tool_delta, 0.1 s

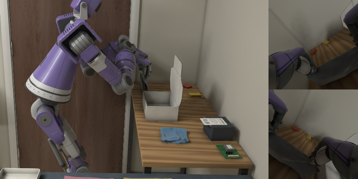R 106 610 1987, 17 98 1, 98 -17 8, 0, tips 15 37 126, 21 51 126, 5 49 126, -12 47 122. L 94 610 2161, 17 98 2, -97 18 -15, 0, tips 14 -46 123, 21 -50 125, 4 -48 124, -13 -47 122. Base. Camera 748, 2 33 94, 100 -6 0

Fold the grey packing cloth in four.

Rt502523491i499487495m500494497r500501500 Lt503485493i499511495m500503498r500499500
